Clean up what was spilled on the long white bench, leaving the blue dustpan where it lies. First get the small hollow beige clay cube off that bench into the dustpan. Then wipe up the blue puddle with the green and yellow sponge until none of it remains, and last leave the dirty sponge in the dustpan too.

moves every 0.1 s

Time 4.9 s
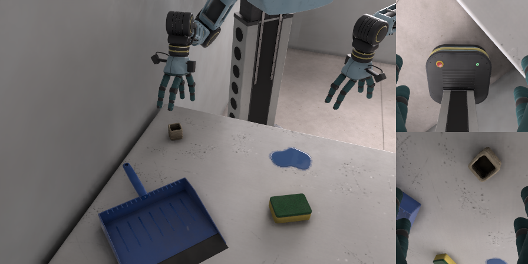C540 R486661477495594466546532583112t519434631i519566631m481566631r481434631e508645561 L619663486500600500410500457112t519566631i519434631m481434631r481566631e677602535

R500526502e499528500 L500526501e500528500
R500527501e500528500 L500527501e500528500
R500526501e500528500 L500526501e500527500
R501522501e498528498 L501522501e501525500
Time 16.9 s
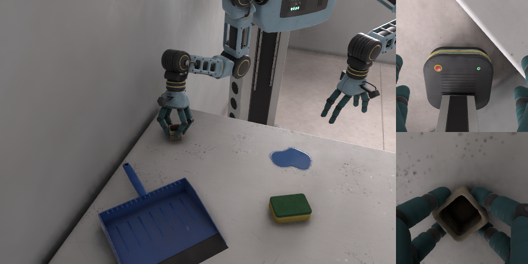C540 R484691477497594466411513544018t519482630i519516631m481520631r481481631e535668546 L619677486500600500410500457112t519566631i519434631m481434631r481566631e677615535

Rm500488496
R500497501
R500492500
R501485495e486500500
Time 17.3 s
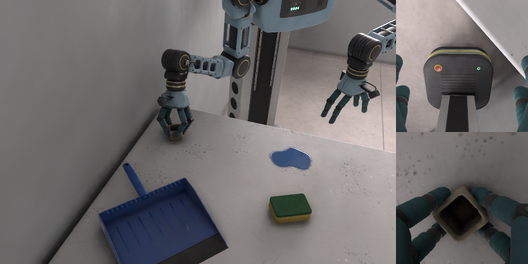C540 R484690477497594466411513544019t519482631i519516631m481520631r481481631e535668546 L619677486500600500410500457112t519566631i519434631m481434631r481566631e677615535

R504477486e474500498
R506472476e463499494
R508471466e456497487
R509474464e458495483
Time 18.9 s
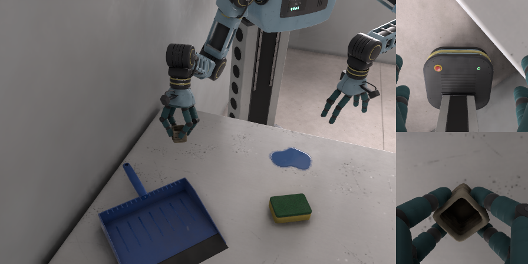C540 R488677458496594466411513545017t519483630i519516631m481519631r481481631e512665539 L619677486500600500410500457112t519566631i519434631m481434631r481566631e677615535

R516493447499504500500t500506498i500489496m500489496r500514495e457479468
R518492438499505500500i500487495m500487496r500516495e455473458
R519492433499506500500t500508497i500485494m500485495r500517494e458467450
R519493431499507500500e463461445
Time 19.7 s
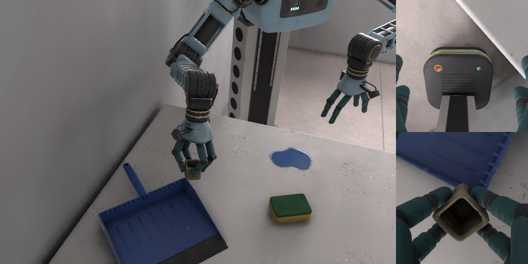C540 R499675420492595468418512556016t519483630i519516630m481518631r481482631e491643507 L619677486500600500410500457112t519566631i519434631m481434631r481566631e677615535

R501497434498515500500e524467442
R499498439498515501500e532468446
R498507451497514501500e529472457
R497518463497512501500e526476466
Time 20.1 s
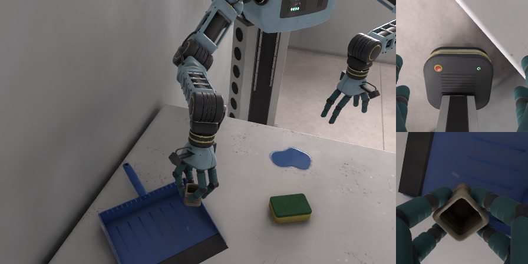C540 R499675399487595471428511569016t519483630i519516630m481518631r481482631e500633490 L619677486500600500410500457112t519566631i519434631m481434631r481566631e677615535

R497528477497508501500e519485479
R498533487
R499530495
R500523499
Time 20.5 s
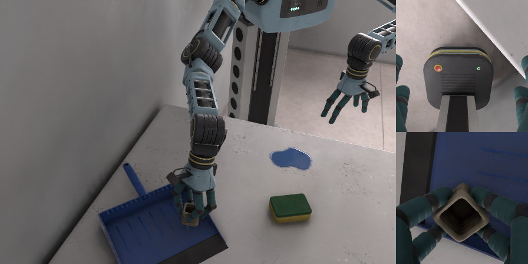C540 R498684391483594471435512575016t519484630i519516630m481518631r481482631e505629484 L619677486500600500410500457112t519566631i519434631m481434631r481566631e677615535

R501514501
hold
Rt499503499i501490497m501491497r501512496
Rt499504499i501489496m501490497r501513495
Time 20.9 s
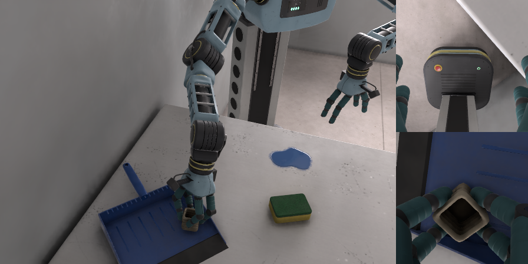C540 R498689391483594470435513575016t519483630i519516630m481518631r481481631e506630484 L619677486500600500410500457112t519566631i519434631m481434631r481566631e677615535

Rt499505498i501487495m501488496r501515494
Rt499507497i501485494m501486495r501517493
Rt499504499i501492497m501492498r501509497 L502500502
Rt500500501i500499500m500499500r500501500 L507500504
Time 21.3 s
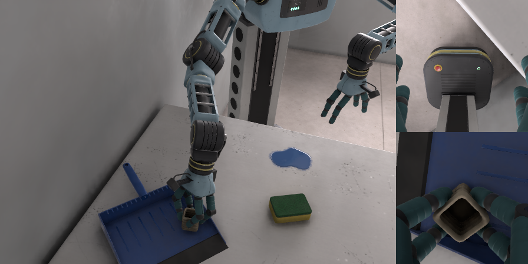C540 R498689391483594469435513575016t519483630i519516630m481518631r481482631e506630484 L619677486500600500410500457112t519566631i519434631m481434631r481566631e677615535

R501499501t500498500i500502500m500502500r500498500 L514500507
R501493501t500496500i500504500m500504500r500496500 L523499511
R502483501t500499500i500501500m500501500r500499500 L529499515
R503470501500501500500t500498500i500502500m500502500r500498500 L534499517
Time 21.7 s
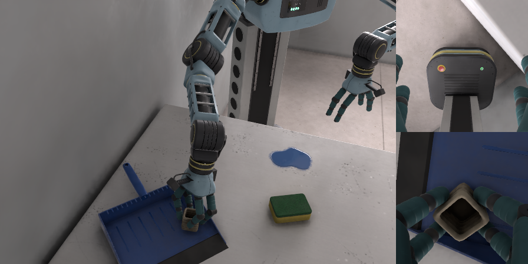C540 R498688391483594470434512574023t519480630i519519631m481521631r481478631e505630484 L625677488500600500410500457112t519566631i519434631m481434631r481566631e683615538

R509464503501502498500t500489500i500512500m500511500r500490500 L532499517
R520466505503505495500t499486501i500515500m500513500r500488500 L527499513
R533473507504508491500t499491501i500510500m500509500r500492500 L518499509
R546481508506512488500t499490501i500511500m500510500r500490500 L510500505
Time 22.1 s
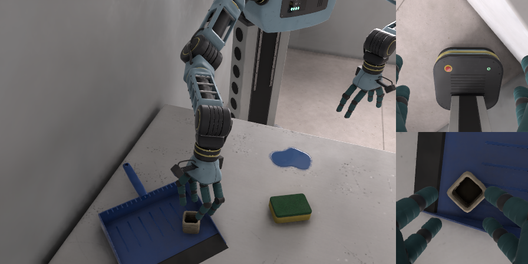C540 R503677392486595472438514578046t519468631i519531631m481532631r481469631e505627484 L633677493500600500410499457112t519566631i519434631m481434631r481566631e689614545

R555488510508514486500t500491500i500509500m500509500r500491500
R561491510510516485500t500490500i500511500m500510500r500489500 L502500502
R564493511510516484500t500493500i500508500m500508500r500492500
R564493512511516485500t500492500i500509500m500509500r500491500
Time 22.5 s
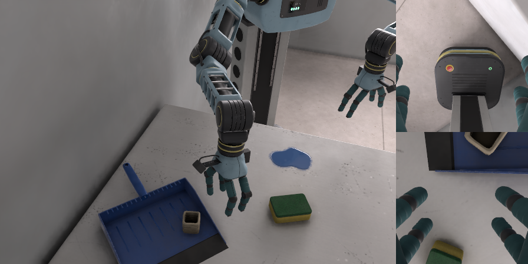C540 R521674395498598483454514588068t519458631i519542631m481542631r481458631e512627480 L634677493500600500410500457112t519566631i519434631m481434631r481566631e690614545

R564494513511516485500t500491500i500509500m500509500r500491500
R564496513512516486500
R561499512512516487500t500496500i500506500m500505500r500495500
R557501511512515488500
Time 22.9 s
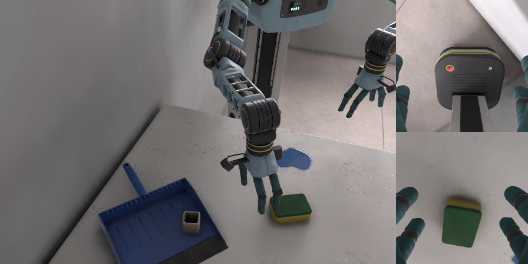C540 R542673398511599494473509596085t519449631i519550631m481550631r481450631e522626477 L634677493500600500410500457112t519566631i519434631m481434631r481566631e690614545

R549502510510512490500i500502500
R536502508508509493500
R523502506505506496500
R512501504
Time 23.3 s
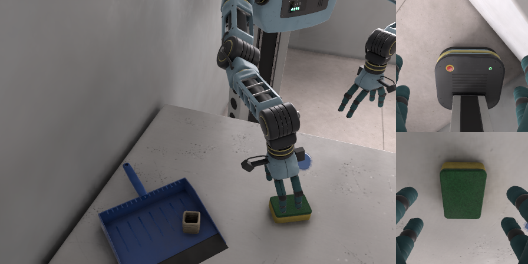C540 R554674401519598502484501599087t519449631i519552631m481551631r481449631e529623475 L635677493500600500410500457112t519566631i519434631m481434631r481566631e690614545

R505500503501501499500
R502499502
hold
hold
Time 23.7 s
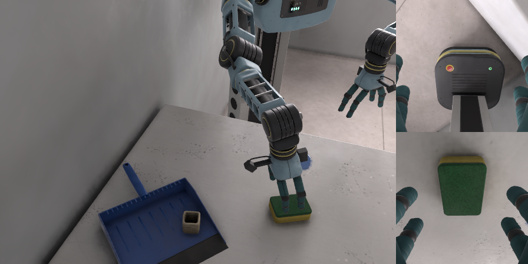C540 R556675401520598503486500599087t519449631i519552631m481551631r481449631e530623475 L634677493500600500410500457112t519566631i519434631m481434631r481566631e690614545

hold
hold
hold
L501499502
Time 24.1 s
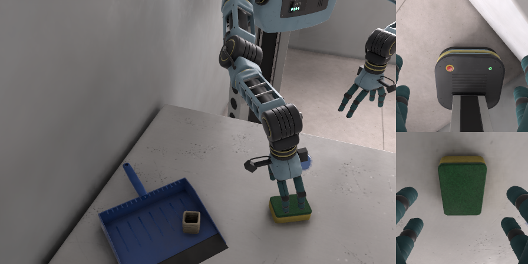C540 R556675401520598503486500599087t519449631i519552631m481551631r481449631e530623475 L635677493500600500410500457112t519566631i519434631m481434631r481566631e690614545

R499499502
hold
hold
hold
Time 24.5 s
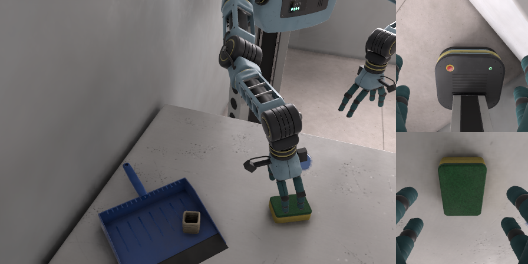C540 R556675401520598503486500599087t519449631i519552631m481551631r481449631e530623475 L635677494500600500410500457112t519566631i519434631m481434631r481566631e690614546

R504502503
R509506504499500499500
R515516505498501499500
R517526505
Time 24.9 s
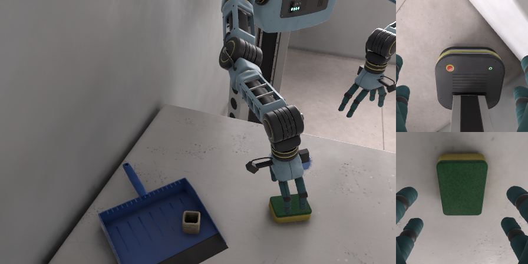C540 R558677402521598503486500599087t519449631i519552631m481551631r481449631e531624475 L635677494500600500410500457112t519566631i519434631m481434631r481566631e690614546

R514532504498501500500
R509533503
R504528503499500500500
R501520502
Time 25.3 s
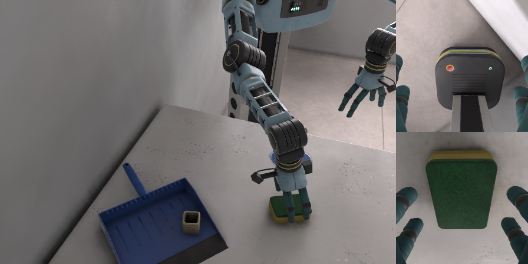C540 R562686402521598501487501599087t519449631i519552631m481551631r481449631e534626476 L635677494500600500410500457112t519566631i519434631m481434631r481566631e690614546

R500512502
hold
hold
Rt500505500i500494500m500495500r500505500
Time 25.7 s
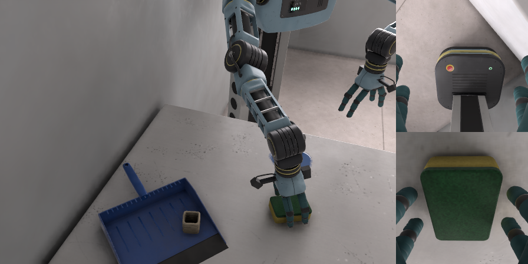C540 R562690402521598501487502599087t519449631i519552631m481551631r481449631e535626476 L635677494500600500410500457112t519566631i519434631m481434631r481566631e690614546

Rt500511500i500488500m500489500r500511500
Rt500511500i500488500m500489500r500511500
Rt500511500i500489500m500489500r500511500
Rt500511500i500488500m500489500r500511500
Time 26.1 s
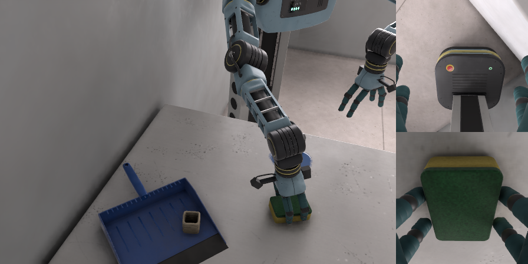C540 R562690402521598501487502599063t519461632i519540631m481541631r481459631e535626476 L635677494500600500410500457112t519566631i519434631m481434631r481566631e690614546

Rt500501500i500498500m500499500r500501500
Rt500504499i500492499m500493499r500507499
Rt500508498i500486498m500487498r500513498
Rt500511499i500484498m500485498r500516498
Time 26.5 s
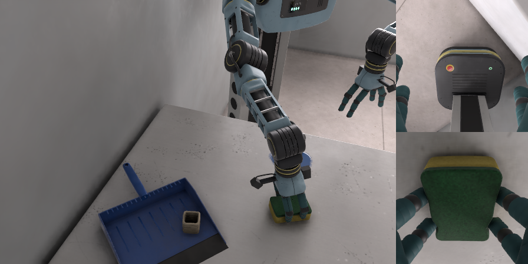C540 R562690402521598501487502599054t519465631i519535631m481535631r481466631e535626476 L635677494500600500410500457112t519566631i519434631m481434631r481566631e690614546

R500495502t500510499i500485498m500486498r500514498
R500490503t500510499i500486498m500487498r500513498
R501482505t500510499i500486498m500488498r500512498
R502476508t500508499i500490498m500492499r500508499
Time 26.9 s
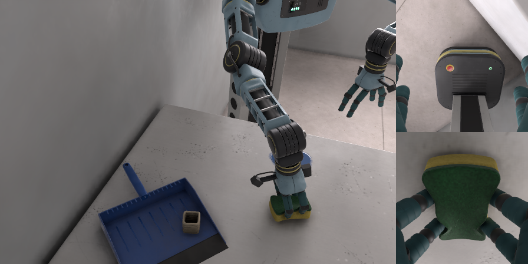C540 R562688402521598501487502599039t519472631i519527631m481526630r481474630e533627477 L635677494500600500410500457112t519566631i519434631m481434631r481566631e690614546

R503477510t500506499i500493498m500495499r500505499
R502482511t500504499i500495499m500497499r500503499
R502489509t500503500i500496500m500498500r500502500
Ri500496500m500498500r500502500
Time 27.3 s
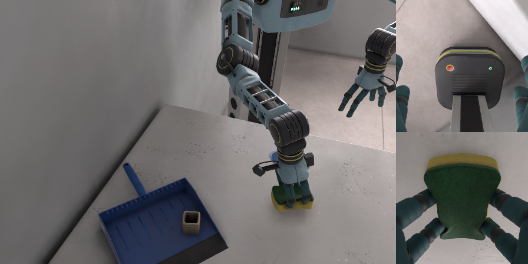C540 R563682405521598500487502599040t519472631i519528631m481527631r481473631e529630478 L635677494500600500410500457112t519566631i519434631m481434631r481566631e690614546

Rt500502500i500496500m500498500r500502500
Rm500498500r500502500
Ri500495499
Ri500495499m500498500
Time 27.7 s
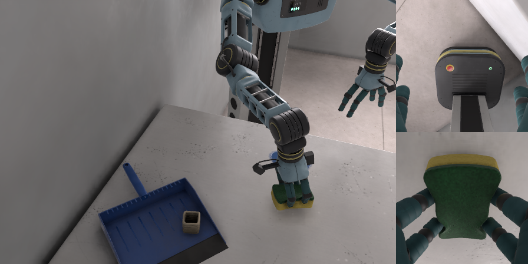C540 R563682405521598501487502599043t519471631i519530632m481529631r481471631e529630478 L635677494500600500410500457112t519566631i519434631m481434631r481566631e690614546

R501499503500501500500r500503499
R502499507500503500500i500495499
R504499515500508501500r500503499e495517510
R507500525501513501500t500503500
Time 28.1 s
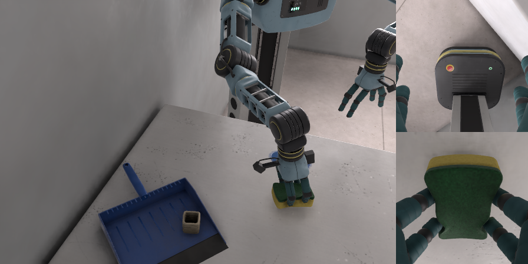C540 R563681407521598500490502599044t519471631i519531632m481531632r481470631e528632479 L635677494500600500410500457112t519566631i519434631m481434631r481566631e690614546

R510500533501518501500
R511500539501521501500r500503500e478527522
R513500542501523501500e478524523
R513501543501524501500e476518521
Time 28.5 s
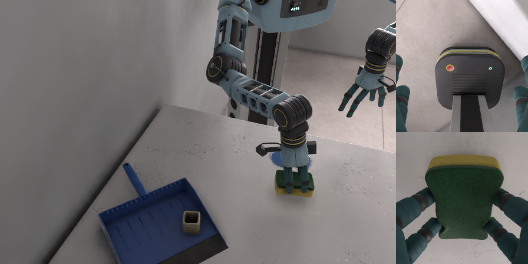C540 R566681417519598496511502599045t519470632i519531632m481531632r481469631e521642487 L635677494500600500410500457112t519566631i519434631m481434631r481566631e690614546

R514502544501524500500e479516520
R513501543501524500500e482514519
R513501543502524499500e482510516
R513500543502524499500e484508515
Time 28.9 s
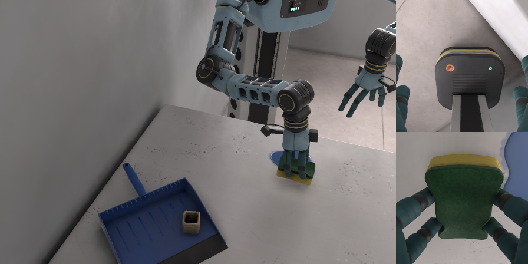C540 R571682430517598491537502593045t519470632i519531632m481531632r481469632e515647493 L635677494500600500410500457112t519566631i519434631m481434631r481566631e690614546

R514501543501524499500i500495499e483504512
R514501543501523499500e487505513
R514502543501523499500e489505512
R513501542501524499500e489502509
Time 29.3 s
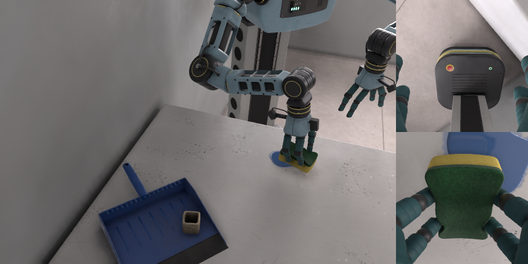C540 R575682443515598487560501580046t519470632i519532632m481531632r481469632e510649498 L635677494500600500410500457112t519566631i519434631m481434631r481566631e690614546

R512504539500522498500e488499506
R511507535500520498500e490499505
R509512527501515499500
R506515518501509499500
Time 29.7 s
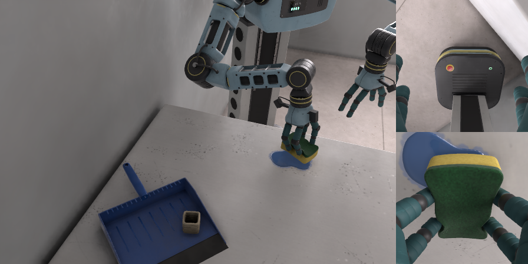C540 R578684454513598483576501564046t519470632i519532632m481531632r481469632e506649500 L635677494500600500410500457112t519566631i519434631m481434631r481566631e690614546

R503514510
R501511504
R500508502
R500506501
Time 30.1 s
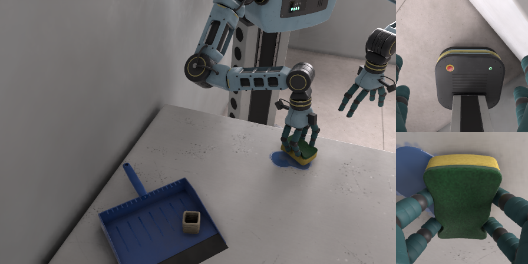C540 R579688457513598484579500562046t519470632i519532632m481531632r481469632e506650501 L635677494500600500410500457112t519566631i519434631m481434631r481566631e690614546

R500506501
R500508501
R500508501
hold
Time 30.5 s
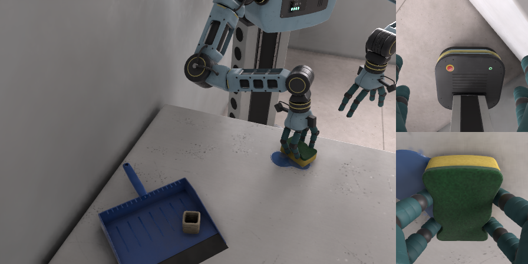C540 R579691457513598484579500562046t519470632i519532632m481531632r481469632e506650502 L635677494500600500410500457112t519566631i519434631m481434631r481566631e690614546

R500501501
R500495501
R500489499
R499483496
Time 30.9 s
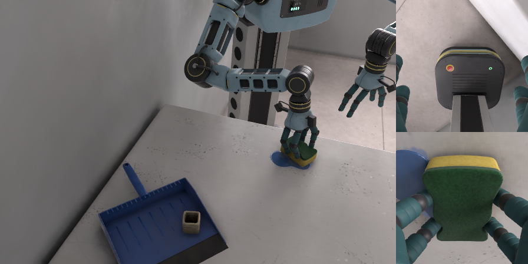C540 R579690457513598484579500562046t519470632i519532632m481531632r481469632e506650502 L635677494500600500410500457112t519566631i519434631m481434631r481566631e690614546

R498483491
R497488484
R497496481
R498503484
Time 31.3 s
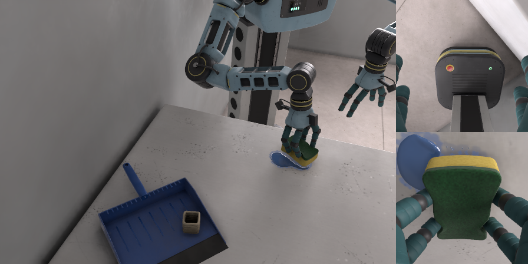C540 R578686452513598484579500562046t519470632i519532632m481531632r481469632e507649499 L635677494500600500410500457112t519566631i519434631m481434631r481566631e690614546

R499507491
R499507496
R499507499
R500506501499501500500
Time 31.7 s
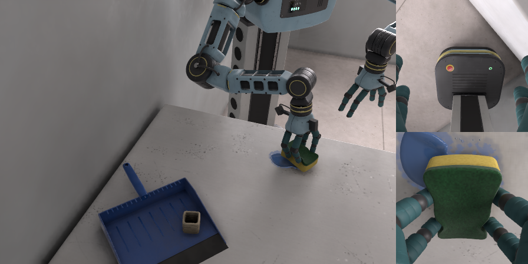C540 R578688450513598484579500562046t519470632i519532632m481531632r481469632e507649499 L635677494500600500410500457112t519566631i519434631m481434631r481566631e690614546

R500506501
R500508501
R500508501
hold
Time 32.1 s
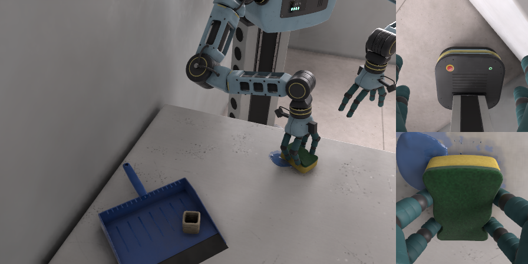C540 R578690450513598483579500561046t519470632i519532632m481531632r481469632e507649500 L635677494500600500410500457112t519566631i519434631m481434631r481566631e690614546

R500500501
R500492501
R496486501
R489482501
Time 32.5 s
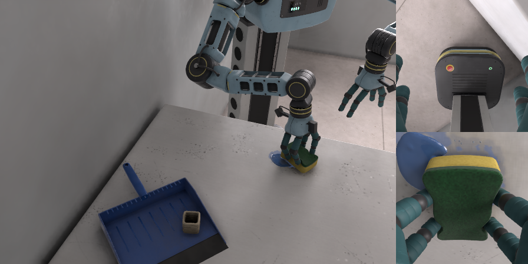C540 R578689450513598483579500561046t519470632i519532632m481531632r481469632e507649499 L635677494500600500410500457112t519566631i519434631m481434631r481566631e690614546

R478484501
R467490502
R466498502
R473505502
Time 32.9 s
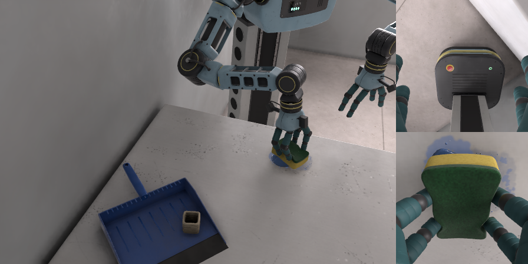C540 R569686450513598483579500561046t519470632i519532632m481531632r481469632e499646501 L635677494500600500410500457112t519566631i519434631m481434631r481566631e690614546

R484509501
R493509501
R497507501
R499505501
